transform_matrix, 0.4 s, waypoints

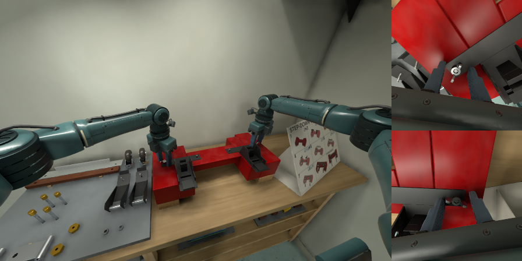R 536 -445 144, 1 1 -100, 28 -96 0, 45. L 534 -6 143, 0 1 -100, -76 -65 -1, 40. Base. Head -15 31. Camera 116 -24 528, 83 -23 -52, -27 -96 0
right matrix: 0.961 0.278 0.009 0.536 0.278 -0.961 0.007 -0.445 0.011 -0.004 -1.000 0.144; gripper: 0.045
left matrix: 0.654 -0.757 0.004 0.534 -0.757 -0.654 0.007 -0.006 -0.003 -0.008 -1.000 0.143; gripper: 0.040
base: 0.000 0.000 0.000
head: -0.269 0.541

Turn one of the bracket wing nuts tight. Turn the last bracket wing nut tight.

right matrix: 0.368 0.930 0.011 0.536 0.930 -0.368 -0.001 -0.445 0.003 0.010 -1.000 0.143; gripper: 0.000
left matrix: 0.746 -0.666 0.002 0.534 -0.666 -0.746 0.009 -0.006 -0.004 -0.008 -1.000 0.143; gripper: 0.000
